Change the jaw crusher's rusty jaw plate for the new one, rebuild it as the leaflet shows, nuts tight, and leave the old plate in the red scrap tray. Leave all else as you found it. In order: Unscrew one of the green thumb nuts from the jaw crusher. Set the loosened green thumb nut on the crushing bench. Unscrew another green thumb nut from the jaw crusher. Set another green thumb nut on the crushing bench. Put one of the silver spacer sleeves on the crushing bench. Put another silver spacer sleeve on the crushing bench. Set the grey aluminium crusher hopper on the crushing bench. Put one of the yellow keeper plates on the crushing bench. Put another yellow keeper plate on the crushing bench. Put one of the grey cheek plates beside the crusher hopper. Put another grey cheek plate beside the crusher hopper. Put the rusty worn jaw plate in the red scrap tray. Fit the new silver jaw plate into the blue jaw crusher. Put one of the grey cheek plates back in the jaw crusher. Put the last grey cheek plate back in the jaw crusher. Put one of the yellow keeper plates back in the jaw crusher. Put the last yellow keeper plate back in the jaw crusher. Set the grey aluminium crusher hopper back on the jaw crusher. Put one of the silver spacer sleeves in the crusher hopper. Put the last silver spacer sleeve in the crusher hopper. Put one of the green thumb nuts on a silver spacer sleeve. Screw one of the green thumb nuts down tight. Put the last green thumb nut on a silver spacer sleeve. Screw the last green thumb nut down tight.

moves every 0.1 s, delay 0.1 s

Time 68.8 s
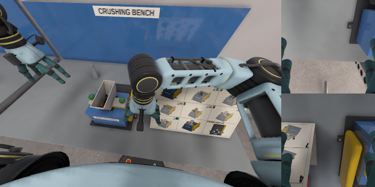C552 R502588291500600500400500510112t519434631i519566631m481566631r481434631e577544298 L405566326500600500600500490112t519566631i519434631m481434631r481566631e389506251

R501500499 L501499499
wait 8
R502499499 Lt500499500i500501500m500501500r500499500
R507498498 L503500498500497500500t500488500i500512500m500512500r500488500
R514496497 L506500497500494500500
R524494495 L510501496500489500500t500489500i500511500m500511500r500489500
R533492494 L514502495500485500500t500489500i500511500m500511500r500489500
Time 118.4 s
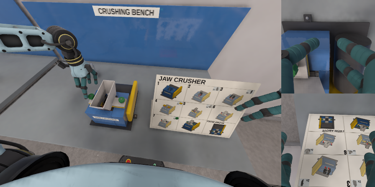C552 R597566282500600500400500510112t519434631i519566631m481566631r481434631e626545221 L435588335500600500514500599024t519520631i519480631m481422624r481520631e392512275

L495500493501500500500
L497499493
L499499492
L500499492
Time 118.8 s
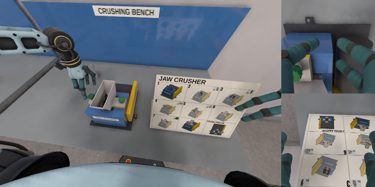C552 R597566282500600500400500510112t519434631i519566631m481566631r481434631e627545220 L434588333500600501514499599024t519520631i519480631m481428627r481520631e391512272

L502500493
L504500493
L506499494
L508499494
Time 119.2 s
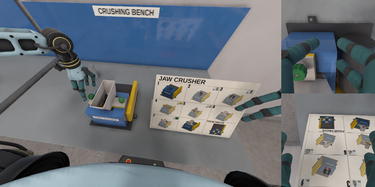C552 R597566282500600500400500510112t519434631i519566631m481566631r481434631e627545220 L435588330500600501514499599024t519520631i519480631m481428627r481520631e391512271

L509499495
L509500496
L510500497
L510500499
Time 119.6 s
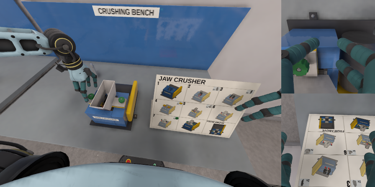C552 R597566282500600500400500510112t519434631i519566631m481566631r481434631e627545220 L438588329500600501514499599024t519520631i519480631m481428627r481520631e392511272

L510500500
L507499500
hold
hold
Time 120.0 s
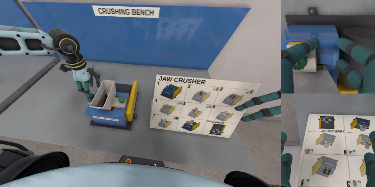C552 R597566282500600500400500510112t519434631i519566631m481566631r481434631e627545220 L441588329500600501514499599024t519520631i519480631m481428627r481520631e394510273

L500500499
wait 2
L498499497
L495499495
L492500492
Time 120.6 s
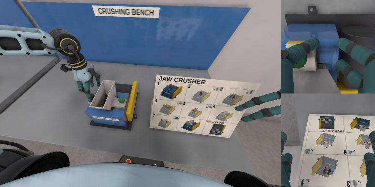C552 R597566282500600500400500510112t519434631i519566631m481566631r481434631e627545220 L441588329500600501514499599024t519520631i519480631m481428627r481520631e393510273

L489500489
L491501485
L493501482e487509488
L495501481
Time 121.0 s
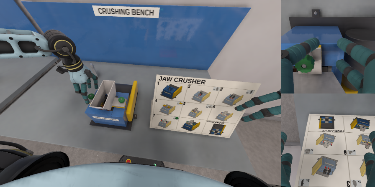C552 R597566282500600500400500510112t519434631i519566631m481566631r481434631e627545220 L438588325500600501514499599024t519520631i519480631m481428627r481520631e389512269

L496501483
L497501486
L498500489
hold
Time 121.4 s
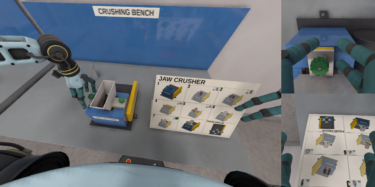C552 R597566282500600500400500510112t519434631i519566631m481566631r481434631e627545220 L437589320500600501514499599024t519520631i519480631m481428627r481520631e386515265

hold
hold
hold
L500500498t500510500i500490500m500530506r500510501
L500500497m500542504
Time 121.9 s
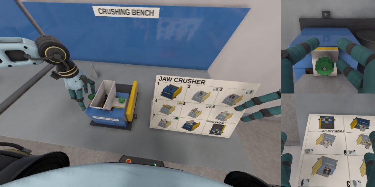C552 R597566282500600500400500510112t519434631i519566631m481566631r481434631e627545220 L437589319500600501514499599024t519520631i519480631m481429627r481520631e386515265

L500500496r500509500
L500500496m500521499
L500500496
hold
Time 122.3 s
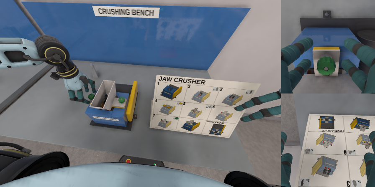C552 R597566282500600500400500510112t519434631i519566631m481566631r481434631e627545220 L437589318500600501514499599043t519530631i519471631m481468631r481530631e385515264

hold
hold
L500499501500513500500t500499500i500502500m500501500r500499500
L502498504500525500500t500495499i500507499m500507499r500493499
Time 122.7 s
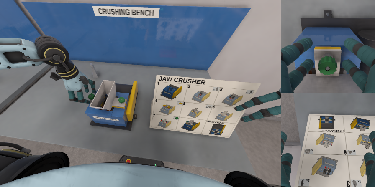C552 R597566282500600500400500510112t519434631i519566631m481566631r481434631e627545220 L437589318500600501515499599044t519530631i519470631m481470631r481530631e385515264

L503498505500535500500t500499500i500501500m500501500r500499500
L503498505500539500500t500495499i500508498m500509498r500492499
L503499504500540500500t500501500i500498500m500499500r500501500
L503499504500538500500
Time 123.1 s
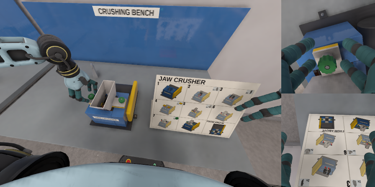C552 R597566282500600500400500510112t519434631i519566631m481566631r481434631e627545220 L438588320500600500552500586035t519526630i519475631m481475630r481525630e386516267

L502499502500527500500t500502501r500503501
hold
hold
hold
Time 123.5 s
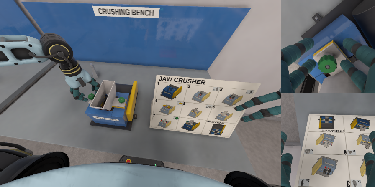C552 R597566282500600500400500510112t519434631i519566631m481566631r481434631e627545220 L439588321500600500574500567040t519528631i519472631m481472631r481528631e386517268

hold
Lt500494500i500505500m500504500r500495500
hold
Lt500494500m500504500r500495500
Lt500495500i500505500m500504500r500495500
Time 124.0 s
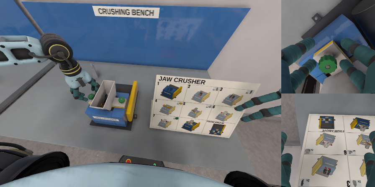C552 R597566282500600500400500510112t519434631i519566631m481566631r481434631e627545220 L439588321500600500574500567031t519523631i519476631m481475631r481524631e386517268

Li500504500m500504500r500495500
Lm500504500
L500500499500498500500t500496499i500504499m500504499r500495498
L499500497500485500500t500500499i500501500m500503500r500498500
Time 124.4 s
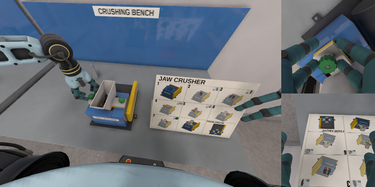C552 R597566282500600500400500510112t519434631i519566631m481566631r481434631e627545220 L439588321500600500574500567022t519518631i519480631m481478631r481521631e386517268

L497500495500470500500t500501500m500503500
L496500493501458500500m500504500r500498500
L497500492501454500500e499498492
L498500492500452500500m500504500
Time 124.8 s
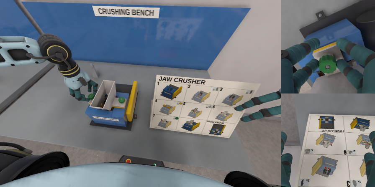C552 R597566282500600500400500510112t519434631i519566631m481566631r481434631e627545220 L438588319500600501542499591023t519519631i519481631m481479631r481520632e386515266

L498499492500452500500r500497499
L499499492500452500500m500505499
L500500492500452500500
L501500492500452500500m500506499
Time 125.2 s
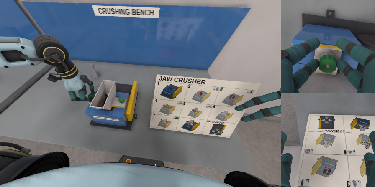C552 R597566282500600500400500510112t519434631i519566631m481566631r481434631e627545221 L437588317500600501487499599023t519519631i519481631m481479632r481520631e386513263

L502500493500454500500r500496499
L502500495500467500500m500506498
Lm500506498
hold
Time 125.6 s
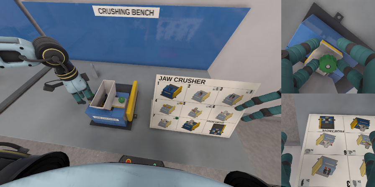C552 R597566282500600500400500510112t519434631i519566631m481566631r481434631e627545221 L438588315499600501448499586023t519519631i519481631m481480632r481520631e388509262

Lm500507498r500495498
hold
hold
L498500502500515500500t500509500i500491500m500497498r500505499
L497499504500531500500m500496498r500506499
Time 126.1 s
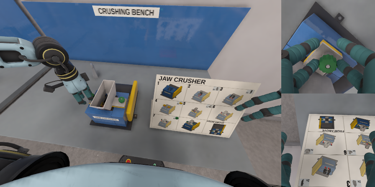C552 R597566282500600500400500510112t519434631i519566631m481566631r481434631e627545221 L438588315500600501448499585023t519520631i519481631m481480632r481520631e388510262

L497499506500543500500m500495498r500507499
L497499506500547500500m500495500r500505501
L498500506500548500500r500503501
L499500506500547500500m500497501
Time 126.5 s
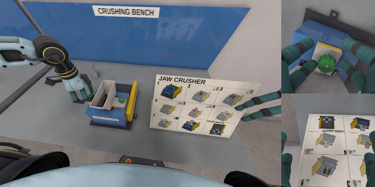C552 R597566282500600500400500510112t519434631i519566631m481566631r481434631e627545220 L437588317500600500493500600040t519528631i519472631m481474630r481527631e386513264

L501500506500548500500
L502500506500548500500
L503500506500548500500
L504500505500545499500
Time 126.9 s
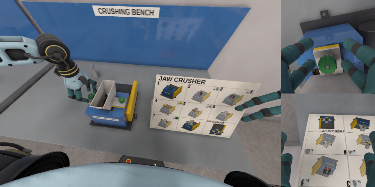C552 R597566282500600500400500510112t519434631i519566631m481566631r481434631e627545220 L438588320500600500546500589041t519528631i519472631m481472631r481528631e386516267

L503499503501532499500
hold
L500499500501507500500
L500500499500502500500
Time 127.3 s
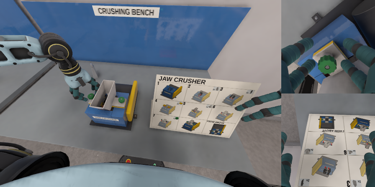C552 R597566282500600500400500510112t519434631i519566631m481566631r481434631e627545220 L439588321501600500574499568041t519528631i519472631m481472631r481528631e386517267

hold
hold
Lt500495500i500505500m500504500r500495500
hold
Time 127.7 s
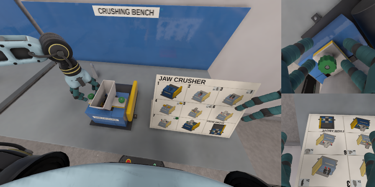C552 R597566282500600500400500510112t519434631i519566631m481566631r481434631e627545220 L439588321501600500574500567039t519527631i519472631m481473631r481527631e386516268

Lt500495500m500504500r500495500
Lt500495500i500505500m500504500r500495500
Lt500495500i500505500m500504500r500495500
Lt500497500m500504500
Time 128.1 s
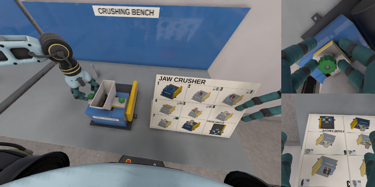C552 R597566282500600500400500510112t519434631i519566631m481566631r481434631e627545220 L439588321501600500574500567026t519521631i519479631m481477631r481521631e386516268

Lt500499499i500502499m500503499r500497499
Lt500495498i500507498m500509498r500491497
L499499498500492500500t500491497i500513495m500515495r500485494
L497499496500477500500t500490496i500516494m500519493r500481493
L496499494500463500500i500511495r500482493e498499494
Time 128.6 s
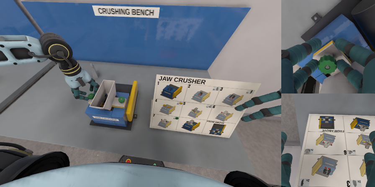C552 R597566282500600500400500510112t519434631i519566631m481566631r481434631e627545220 L439588321501600500571500570009t519513629i519488628m481479631r481520631e386516267

L496499492500455500500t500507503i500490504m500503501r500499501
L496499491500453500500
L497499491500452500500
L499500492500452500500m500504500
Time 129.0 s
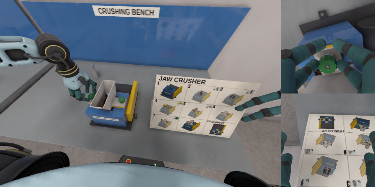C552 R597566282500600500400500510112t519434631i519566631m481566631r481434631e627545220 L437588319501600500529499596017t519517631i519484630m481479632r481522632e385515264

L500500492500452500500m500505499r500496499
L501500492500452501500t500501500
L501499492500452500500r500496499e506488496
L502499493499460500500m500505498
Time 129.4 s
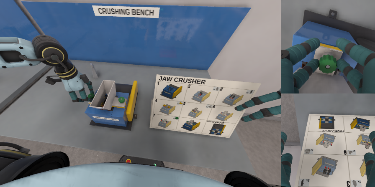C552 R597566282500600500400500510112t519434631i519566631m481566631r481434631e627545221 L437588316500600501473499596022t519519631i519481631m481479632r481520632e387511262

L501500496499475500500r500496499
Lm500506498
hold
Lm500506498
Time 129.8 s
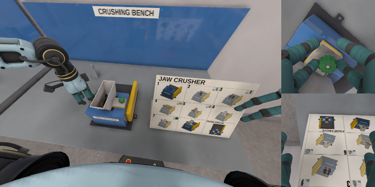C552 R597566282500600500400500510112t519434631i519566631m481566631r481434631e626545220 L438589315500600500447500585022t519519631i519481631m481479632r481520632e388510262

Lr500496498
L499499500501503500500t500506500i500494500m500501498r500502499
L498499502501515500500t500509500i500491500m500496498r500506499
L498499504500530500500m500495498r500508499
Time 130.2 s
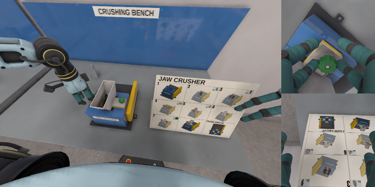C552 R597566282500600500400500510112t519434631i519566631m481566631r481434631e627545220 L438588315500600501451499587031t519524631i519477631m481478631r481522631e388511262

L497500505500541500500m500495499r500507500
L498500506500546500500m500496501
L499500506500548500500m500497501
L500499506500548500500m500498501
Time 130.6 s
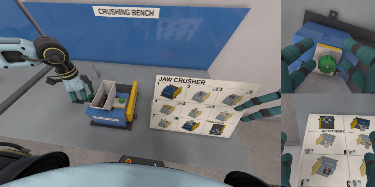C552 R597566282500600500400500510112t519434631i519566631m481566631r481434631e627545220 L437588317500600500499500600040t519528631i519472631m481473630r481528631e386514264

L501500506500548500500
L502500506500548499500
L504500506500548499500
L504499506501545499500
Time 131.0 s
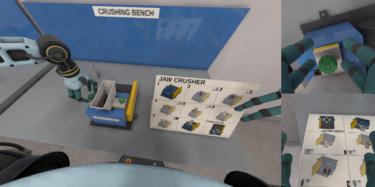C552 R597566282500600500400500510112t519434631i519566631m481566631r481434631e627545220 L438588320500600500552500585040t519528631i519472631m481472631r481528631e386516267

L503499504501532500500
L502499502501518500500
hold
L500500499
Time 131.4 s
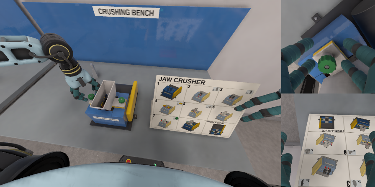C552 R597566282500600500400500510112t519434631i519566631m481566631r481434631e627545220 L439588321500600500574500567040t519528631i519472631m481472631r481528631e386517268

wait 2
Lt500495500i500505500m500505500r500496500
hold
Lt500495500i500505500r500496500
Lt500495500i500505500m500504500r500496500
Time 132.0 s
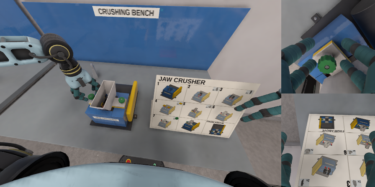C552 R597566282500600500400500510112t519434631i519566631m481566631r481434631e627545220 L439588321500600500575499567032t519524631i519476631m481476631r481525631e386517268

Lt500496500i500505500m500504500r500496500
Lt500497500m500504500r500496500
Lt500499500i500501500m500501500r500499500
Lt500496499i500505498m500506498r500495499
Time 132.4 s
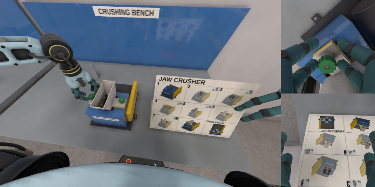C552 R597566282500600500400500510112t519434631i519566631m481566631r481434631e627545220 L439588321500600500575499567023t519520631i519481631m481478631r481521631e386517268

L499500498500491500500t500492497i500512495m500513495r500489496e499503499
L497500496500476500500t500489496i500517493m500519493r500483494
L496500495500463500500t500503501i500496502m500503501r500499501
L496499493500456500500i500491504m500502501
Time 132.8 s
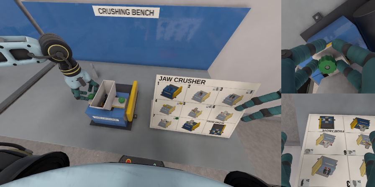C552 R597566282500600500400500510112t519434631i519566631m481566631r481434631e627545220 L438588320500600501559499581004t519512628i519492627m481479631r481519630e386517267

L497499493500453500500m500503501
L498500492500452500500
L499500492500452500500m500505499r500498500
L499500492500452500500m500506499
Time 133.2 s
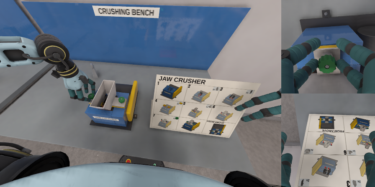C552 R597566282500600500400500510112t519434631i519566631m481566631r481434631e627545221 L437588318500600501508499600022t519519631i519481631m481478632r481520632e386514264

L500500492499452500500m500506498r500498500
L502500492500452500500m500507498r500497500e505490495
L502500493500460500500
L502500496500475500500m500508498r500497499
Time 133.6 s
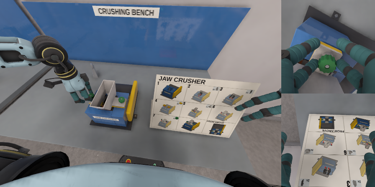C552 R597566282500600500400500510112t519434631i519566631m481566631r481434631e627545221 L438588316500600501456499590022t519519631i519481631m481478632r481520632e387511262

L501500498
Lm500508498
Lm500509497r500496499
hold
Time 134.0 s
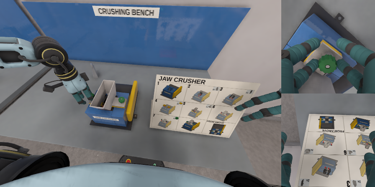C552 R597566282500600500400500510112t519434631i519566631m481566631r481434631e627545221 L438588315500600501447499585022t519519631i519481631m481479632r481520632e388511262

L499500500500502500500t500506500i500494500m500503498r500502499
L499500502500515500500t500509500i500491500m500498498r500506499
L498500505500530500500m500497498r500507499
L498500506500542500500m500497499
L498500507500547500500m500496499
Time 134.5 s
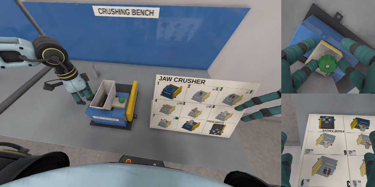C552 R597566282500600500400500510112t519434631i519566631m481566631r481434631e627545221 L438588316500600500465500594038t519527631i519474631m481477630r481526631e387512263

L499500506500548500500m500496501
L500499507500548500500
L500499506500548500500
L501499506500548500500
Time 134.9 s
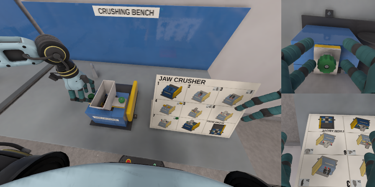C552 R597566282500600500400500510112t519434631i519566631m481566631r481434631e627545220 L437588319500600500520500598040t519528631i519472631m481473631r481528631e386515266

L503499506501548499500
L504499505501545499500
L503500503501532500500
L502500501500517500500
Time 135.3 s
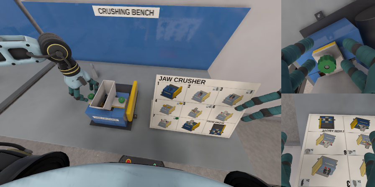C552 R597566282500600500400500510112t519434631i519566631m481566631r481434631e627545220 L438588321501600500568500574040t519528631i519472631m481472631r481528631e386517268

hold
L500499499500502500500
hold
hold
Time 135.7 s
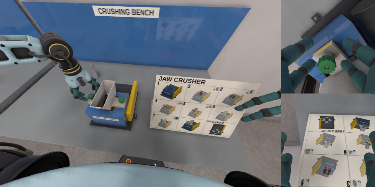C552 R597566282500600500400500510112t519434631i519566631m481566631r481434631e627545220 L439588321500600500574500567040t519528631i519472631m481472631r481528631e386517268

hold
Lt500495500i500505500m500505500r500496500
hold
Lt500495500i500505500r500496500
Lt500495500i500505500m500504500r500496500
